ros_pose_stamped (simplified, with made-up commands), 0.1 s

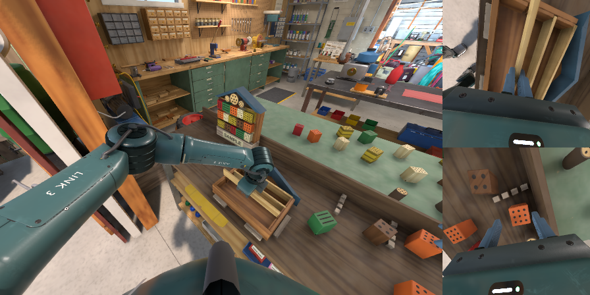R 293 -637 111, 17 13 -98, 59 -81 0, 64. L 457 -103 91, 23 0 -97, 70 -69 17, 7. Base. Head 0 40. Camera 114 0 586, 77 0 -64, 0 -100 0
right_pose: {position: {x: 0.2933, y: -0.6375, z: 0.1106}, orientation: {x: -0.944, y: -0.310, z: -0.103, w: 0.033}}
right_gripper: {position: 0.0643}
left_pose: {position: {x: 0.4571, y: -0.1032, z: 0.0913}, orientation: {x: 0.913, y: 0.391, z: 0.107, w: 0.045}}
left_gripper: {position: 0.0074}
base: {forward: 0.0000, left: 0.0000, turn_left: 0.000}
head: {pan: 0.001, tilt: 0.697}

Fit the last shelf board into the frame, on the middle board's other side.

right_pose: {position: {x: 0.2934, y: -0.6375, z: 0.1107}, orientation: {x: -0.944, y: -0.310, z: -0.103, w: 0.033}}
left_pose: {position: {x: 0.4590, y: -0.1025, z: 0.0893}, orientation: {x: 0.915, y: 0.386, z: 0.116, w: 0.035}}
left_gripper: {position: 0.0004}
